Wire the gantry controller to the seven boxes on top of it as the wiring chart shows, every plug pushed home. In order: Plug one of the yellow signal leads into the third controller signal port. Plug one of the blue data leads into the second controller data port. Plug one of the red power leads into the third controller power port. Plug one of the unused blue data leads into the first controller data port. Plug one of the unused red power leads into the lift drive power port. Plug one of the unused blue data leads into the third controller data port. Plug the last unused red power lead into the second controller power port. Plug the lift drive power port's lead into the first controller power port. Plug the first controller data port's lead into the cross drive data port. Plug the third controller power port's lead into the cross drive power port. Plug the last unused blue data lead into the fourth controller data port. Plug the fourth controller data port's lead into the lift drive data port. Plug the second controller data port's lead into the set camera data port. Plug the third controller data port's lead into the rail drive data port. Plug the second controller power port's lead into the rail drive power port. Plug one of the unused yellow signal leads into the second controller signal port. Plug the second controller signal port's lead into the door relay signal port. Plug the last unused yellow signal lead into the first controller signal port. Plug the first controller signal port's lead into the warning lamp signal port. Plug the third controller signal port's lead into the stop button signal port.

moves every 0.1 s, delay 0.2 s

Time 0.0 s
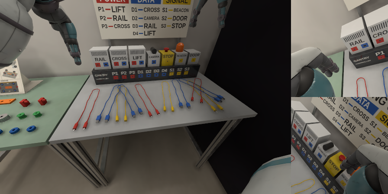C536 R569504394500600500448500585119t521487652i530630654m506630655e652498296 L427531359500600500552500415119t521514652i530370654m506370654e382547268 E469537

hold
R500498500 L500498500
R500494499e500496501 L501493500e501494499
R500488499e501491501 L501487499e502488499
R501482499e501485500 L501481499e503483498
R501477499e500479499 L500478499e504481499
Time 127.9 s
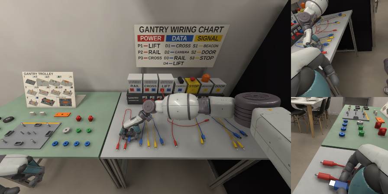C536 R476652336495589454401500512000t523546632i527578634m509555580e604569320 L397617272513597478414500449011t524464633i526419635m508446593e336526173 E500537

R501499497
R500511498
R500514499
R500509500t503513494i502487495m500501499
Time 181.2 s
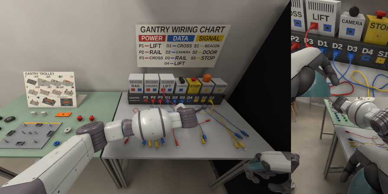C536 R603616275487596477413500549012t524536633i526581636m508554593e669527178 L571633372555579525541500409011t524464633i526419635m508446593e442608315 E500537

B500465501
B500468500
B500471500
B500475500
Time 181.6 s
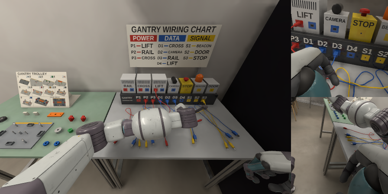C536 R602617275487596477413500549012t524536633i526581636m508554593e667527179 L571633372555580525541500409011t524464633i526419635m508446593e439608315 E500537

B500480501
B500486500
B500492500
hold
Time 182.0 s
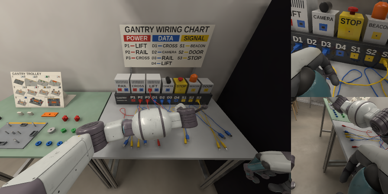C536 R602617275487596477413499549012t524536633i526581636m508554593e667527178 L571633372555580525541500409011t524464633i526419635m508446593e440608315 E500537

hold
hold
hold
hold
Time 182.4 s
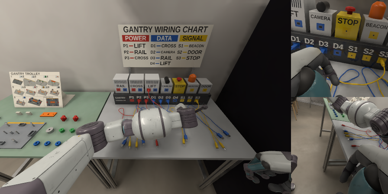C536 R603617275487596477413500549012t524536633i526581636m508554593e667527179 L571633372555580525541500409011t524464633i526419635m508446593e440608315 E500537

L505504500
L509508501500501500500
L516513502
L521516504500501500500e519502499
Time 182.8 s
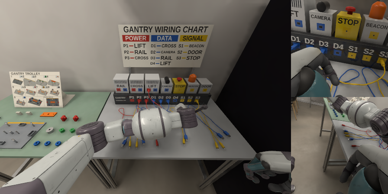C536 R603617275487596477413500549012t524536633i526581636m508554593e667527179 L572634372555580525540500409011t524464633i526419635m508446593e441608314 E500537

L525520504500502501500
L525521505
L519524503500501500500
L513523503e511506496
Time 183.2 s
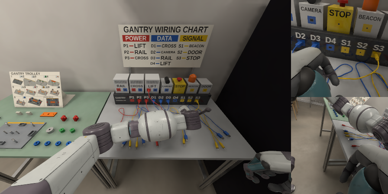C536 R603617275487596477413500549012t524536633i526581636m508554593e667527179 L580640374555580523539500408011t524464633i526419635m508446593e448609314 E500537

L507520502
L503516501
L500512500500500500500
L500507499
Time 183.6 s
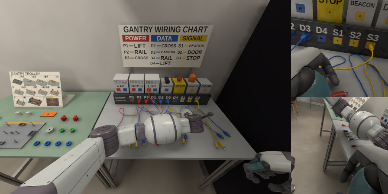C536 R603616275487596477413500549012t524536633i526581636m508554593e667527178 L586651375555580523538500407011t524464633i526419635m508446593e454612312 E500537

hold
hold
Lt500501500
hold
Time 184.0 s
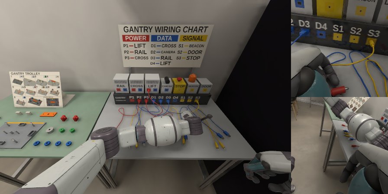C536 R603616275487596477413500549012t524536633i526581636m508554593e667527179 L586653375555580523537500407011t524464633i526419635m508446593e454613311 E500537

Lt499500500i500501500
Lt499496500i500505500
hold
L500501500i501505500
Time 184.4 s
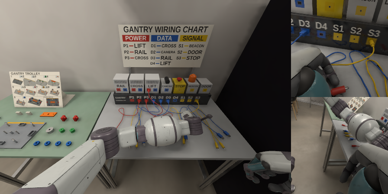C536 R603617275487596477413500549012t524536633i526581636m508554593e667527178 L586653375555580523538500407011t525464633i526420635m508446593e454613311 E500537

Li501505500
Lt500498500i501505500
Li500505500
Lt499497500i500505500
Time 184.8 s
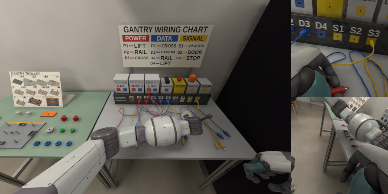C536 R603617275487596477413500549012t524536633i526581636m508554593e667527179 L586653375555580522538500407004t524460633i527425635m508446593e454613311 E500537

Lt500498500i500503499m500500499
Lt501490496i502509495m500500496
L501502501t502483492i504516490
Lt502481491i504517490m500500496
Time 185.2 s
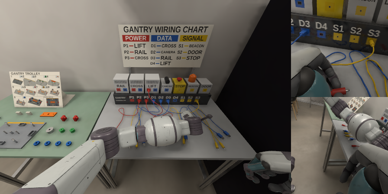C536 R603617275487596477413500549012t524536633i526581636m508554593e667527179 L586653375555580522538500407001t525459633i527429636m508446593e454613311 E500537

Lt501484493i503515492m500500496
L500501500t502482492i504516491m500500496
Lm500500496
Lm500500496
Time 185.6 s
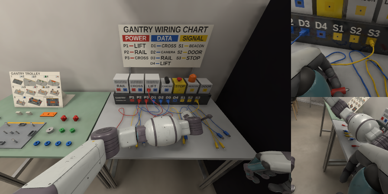C536 R603616275487596477413500549012t524536633i526581636m508554593e667527179 L587653375555580522537500407000t525457633i527431635m509446587e454613311 E500537

Lm500500496
L501502501
Lt502483491m500500496
hold
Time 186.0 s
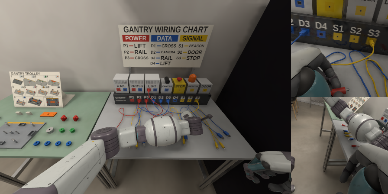C536 R603617275487596477413500549012t524536633i526581636m508554593e667527179 L587653375555580523538500407000t525457633i527430635m509446582e455613311 E500537

L500501500
L500502500m500499499
hold
hold
L500497500
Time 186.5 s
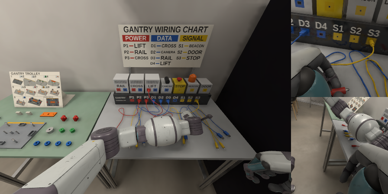C536 R603617275487596477413500549012t524536633i526581636m508554593e667527179 L587653375555580523537500407000t525457633i527430635m509445579e454613311 E500537

L500494500
L501488501t501484492i503515491
L500484500t501488495i502512494m500499499
L497482501500499500500t501493497i502508496m500499498e498493505
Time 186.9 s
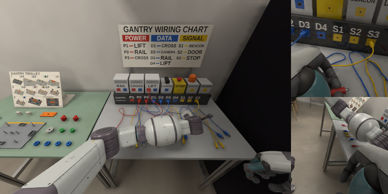C536 R603616275487596477413500549012t524536633i526581636m508554593e667527178 L587651375555580523538500407000t525457633i527430635m509445579e454613311 E500537

L492483503500497500500i500508496m500499499e497492505
L484476505500493500500t501492496e495492505
L476470506500490501500m500500501e492492506
L464470506499487501500t501491496e486493506
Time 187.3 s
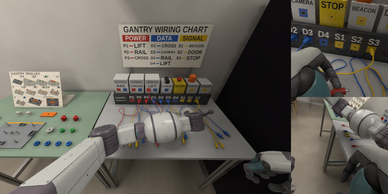C536 R603617275487596477413500549012t524536633i526581636m508554593e667527178 L583642376554580525542500409000t524458633i527430635m509443577e453610313 E500537

L454473506499485502500t501489495i502510494e482494505
L448477506498484503500t502488494i503512493e479495503
L446480506498484503500t502486493i503514492e479495502
L443483505497483503500t503484492i503515491e477496501
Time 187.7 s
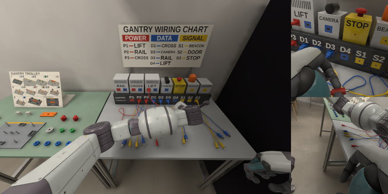C536 R603616275487596477413500549012t524536633i526581636m508554593e667527178 L568632378548581534557500418000t524457633i527430635m509444578e447608315 E500537

L440486504497483504500t502482491i501516490e475497500
L437491506497483504500e473499498
L435494508497482503500e471499497
L434498507497482503500e471500495
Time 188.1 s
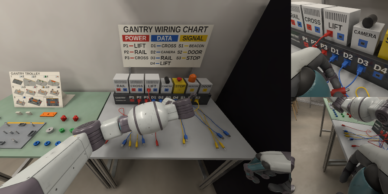C536 R602617275487596477413499549012t524536633i526581636m508554593e667527178 L539625381535584541577500436000t524457633i528431635m509444578e434607315 E500537

L436500505496482503500e470496497
L441504504496483503500e463470509
L444506505497484502500t503481491i502518490e458447517
L443507507497484502500e460443515
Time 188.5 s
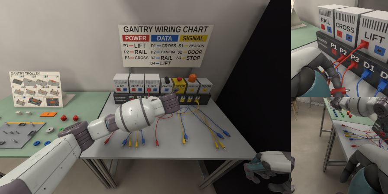C536 R603616275487596477413500549012t524536633i526581636m508554593e667527178 L513625383522587545590499457000t524457633i529431635m509444578e420602314 E500537

L442510508495483502500e466455508
L444512510495483502500e473469502
L447514511495483501500e478480498
L453517513496485501500e483490496
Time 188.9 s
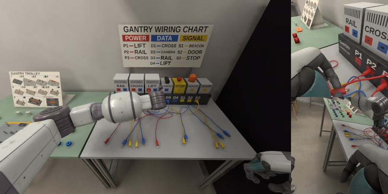C536 R603616275487596477413500549012t524536633i526581636m508554593e667527178 L489629386510589545598500479000t524457633i527431636m509444578e405584318 E500537

L459519517497486501500e489499496
L470519523498489501500e499504498
L483519527499492500500t503482491i504517490e509505502
L494516529500495500500t502484492i503515491e515504505
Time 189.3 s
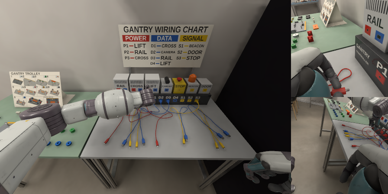C536 R603617275487596477413500549012t524536633i526581636m508554593e667527179 L471637393501591542600500499000t524457633i527431636m509444578e400583316 E500537

L500514528500497500500t503482491i504517490e518503507
L502509526t503481490i504519489e517500507
L502505522
L501502517501500500500
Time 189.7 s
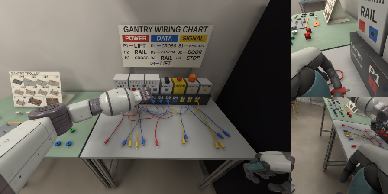C536 R602617275487596477413500549012t524536633i526581636m508554593e667527178 L469642403498591541600500505000t524457634i527431636m509444578e405584318 E500537

L501500512
L501499507
Lt502484492i503515491
Lt501488495i502511494m500500499
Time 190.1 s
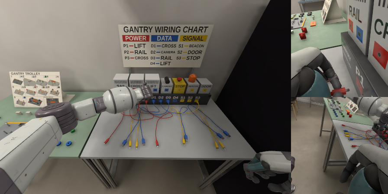C536 R603617275487596477413500549012t524536633i526581636m508554593e667527179 L469643410498591542600500505000t524457634i527431636m509444578e409583320 E500537

Lt501490496i501509495
hold
hold
L500499503501498500500
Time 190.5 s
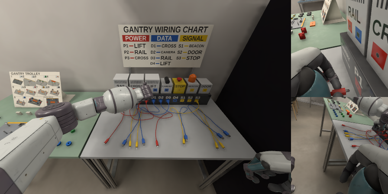C536 R603617275487596477413500549012t524536633i526581636m508554593e667527179 L469643410498591542600500505000t523457634i527431636m509444577e410583320 E500537

L500498505501496500500
L501498507501495500500
L501498507502495501500t502490495m500500501
L501499507
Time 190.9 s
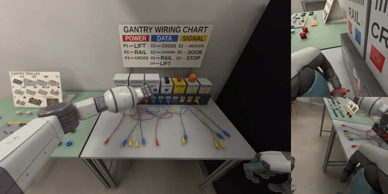C536 R603617275487596477413500549012t524536633i526581636m508554593e667527179 L469642412497590543600499509000t523457634i527431636m509444577e412583321 E500537

L500499507
L499499508
L500499507
L500500504t502489495i502510494
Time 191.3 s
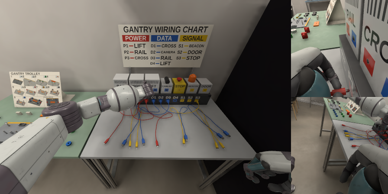C536 R603617275487596477413500549012t524536633i526581636m508554593e667527179 L469642415495590544599500512000t523458634i527431636m509444578e415583322 E500537

Lt503487494i503512493
Lt503485493i503514492
Lt503484492i503515491
Lt503482490i501517489
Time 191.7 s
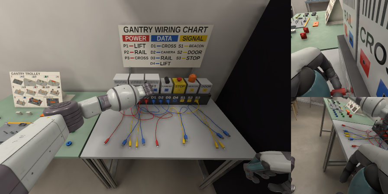C536 R603617275487596477413500549012t524536633i526581636m508554593e667527179 L469642416494590544599500512000t523457634i529431636m509444578e415583322 E500537

Lt504480489i502519488
hold
hold
L500500502
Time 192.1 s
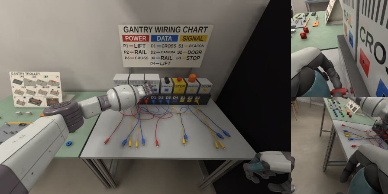C536 R602617275487596477413500549012t524536633i526581636m508554593e667527179 L469642416494590544599500512000t523457634i529431636m509444578e415583322 E500537

L500500504
L500500506
L501500508
L501500509
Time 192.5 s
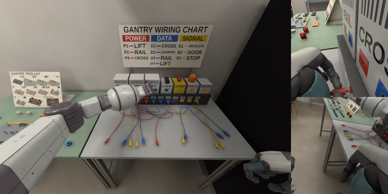C536 R603617276487596477413500549012t524536633i526581636m508554593e667527179 L470642417494590544599500512000t523457633i528431636m509444578e416583322 E500537

L501500510
L501500509
L500500511
L500500511
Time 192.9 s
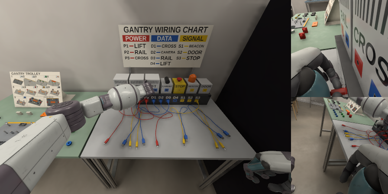C536 R603617276487596477413500549012t524536633i526581636m508554593e667527179 L470642418494590544599500512000t521456633i528430637m509444578e417583323 E500537

L500500510
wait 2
L500501508t505488495i502513493
L500501506t501497499i500503499
Lt500501500i499500500
Li500499500
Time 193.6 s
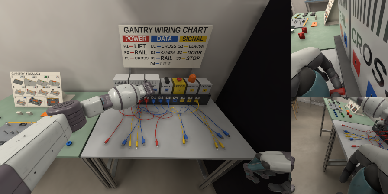C536 R603617276487596477413500549012t524536633i526581636m508554593e667527179 L470642419494589544599500512000t519456633i528430637m509444578e418583323 E500537

Lt500502500i500499500
hold
Lt500505500i500496500
L500501505t502507500i499490500m500501505
Lt504506501i499489500m500501507
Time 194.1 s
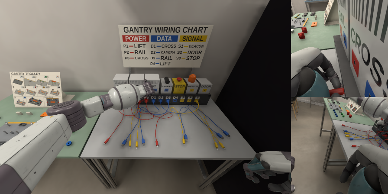C536 R603617276487596477413500549012t524536633i526581636m508554593e667527179 L470642420494589544599500512002t519458632i527428636m509444578e418583323 E500537

Lt504504501m500500507
Lt504503501i499494500m500500507
L500498501t504501501i499499500m500501508
L501494497t504499500i500503499
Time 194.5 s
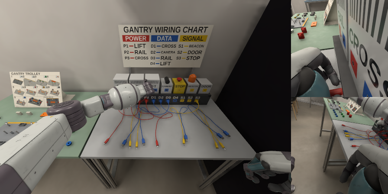C536 R603617276487596477413500549012t524536633i526581636m508554593e667527179 L470642420495589544599500512010t521462632i526418635m509444585e418583323 E500537

L502489489t503494499i501508498m500501500
L502487480t502492498i502509497m500500496
L501488469499502500500t501496498i501505498m500500497e479499495
L501488462500505499500t500503501i500498501m500500502e472498492
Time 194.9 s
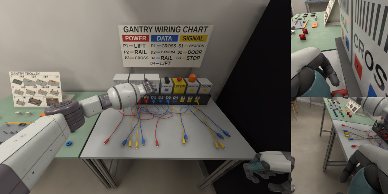C536 R602617275487596477413500549012t524536633i526581636m508554593e667527178 L470638415495589544599500512003t525458632i527424633m509446590e415583322 E500537

L502485459500514500500t499509502i498492502m500500504e461495487
L503481459500524500500t499509502m500500504e453489484
L504481464499530500500i499495501e450484482
L505480471499532500500e452481481
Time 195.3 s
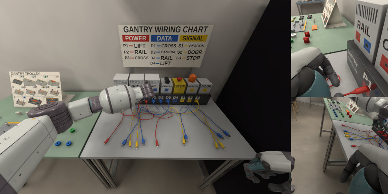C536 R602617275487596477413499549012t524536633i526581636m508554593e667527178 L472632399503589545600500492011t524464633i526419634m509446592e400580317 E500537

L505482476499533499500e454481479
L506485479499533499500e455482477
L506488480500533499500e458484476
L507491482500533499500e460486474
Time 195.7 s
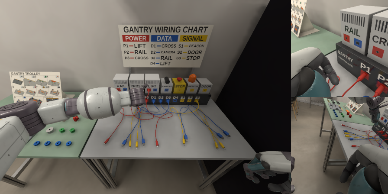C536 R603617275487596477413499549012t524536633i526581636m508554593e667527179 L475624388523589538585500448014t524466633i526417635m509446593e381573309 E500537

L507494483499533499500e463488473
L508494485500533498500e466487473
L507497485500533498500e469488474
L507499486500534498500e472488476
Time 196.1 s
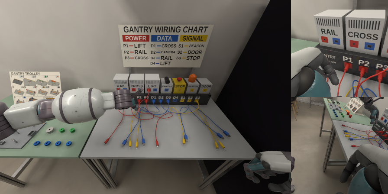C536 R603617275487596477413500549012t524536633i526581636m508554593e667527179 L479621380538589524553500415014t524466633i526417635m509446593e367567299 E500537

L506499486500534498500e478488479
L506501486499533498500e482487483
L507503486499533498500e488486489
L508505486500533498500e492484494
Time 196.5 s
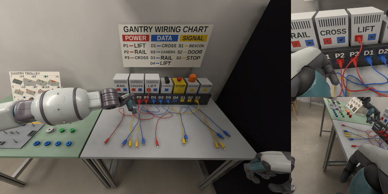C536 R603616275487596477413500549012t524536633i526581636m508554593e667527178 L483621373545589503508499400014t524466633i526417635m509446593e358562291 E500537

L507505487500531498500e497481500
L506505488500528498500e501481504
L506507488499527499500
L507508489499527499500
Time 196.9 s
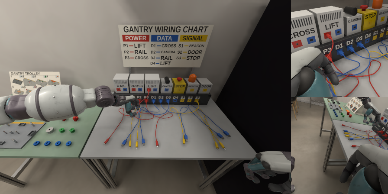C536 R603616275487596477413500549012t524536633i526581636m508554593e667527178 L486624366543589483464499407014t524466633i526417635m509446593e357555291 E500537

L508510488499528499500e510517509
L509513486500530499500
L510517483499532499500
L512519481499533498500
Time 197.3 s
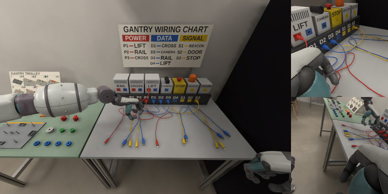C536 R603616275487596477413500549012t524536633i526581636m508554593e667527178 L488627361534589469435499424014t524466633i526417635m509446593e360556293 E500537

L513523480499532499500
L512527480499529499500e527522518
L509527482499524500500
L505521487499516500500
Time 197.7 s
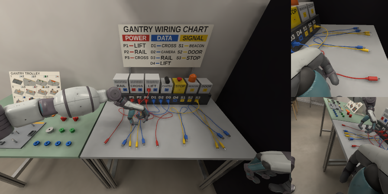C536 R603616275487596477413500549012t524536633i526581636m508554593e667527178 L493637351516588456406500466014t524466633i526417635m509446593e371570301 E500537

L503512493500509500500
L501505497
hold
hold
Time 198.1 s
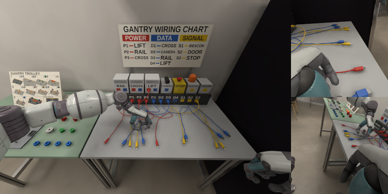C536 R603616275487596477413500549012t524536633i526581636m508554593e667527178 L494643348509588454402500481014t524466633i526417635m509446593e376574304 E500537

hold
L500500495
L501501488500499500500
L503503479
L505505474500498500500e491498493
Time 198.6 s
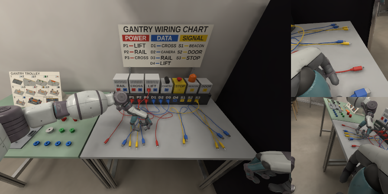C536 R602616275487596477413500549012t524536633i526581636m508554593e667527178 L494644345509588454402500481014t524466633i526417635m509446593e374574303 E500537

L504510474
L503514480500498501500
L507515489
L511510498
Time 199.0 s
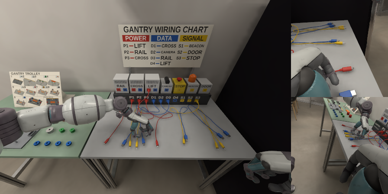C536 R603617275487596477413500549012t524536633i526581636m508554593e667527179 L496647337510588454402500479014t524466633i526417635m509446593e372574301 E500537

L514506501
L514504503
L511504503
L508506503
